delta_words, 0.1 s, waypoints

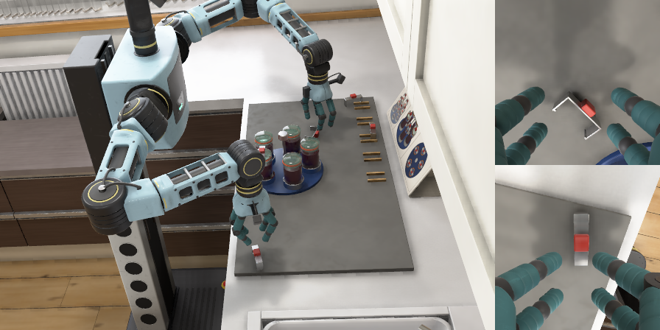R -75 982 1054, 0 100 0, -98 1 -19, 25, tips 19 -21 131, 19 21 131, -19 21 131, -19 -21 131. L 124 999 1562, 0 100 0, 43 0 -90, 56, tips 18 37 131, 19 -36 131, -19 -36 131, -19 36 131. Base. Camera 1064, -6 59 80, 100 9 0

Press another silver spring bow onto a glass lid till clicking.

R right 0 cw 1 open 1t500500500i500500500m500500500r500501500 L up 2 near 4 cw 12 open 9t500504500i500495500m500495500r500505500 B500500500
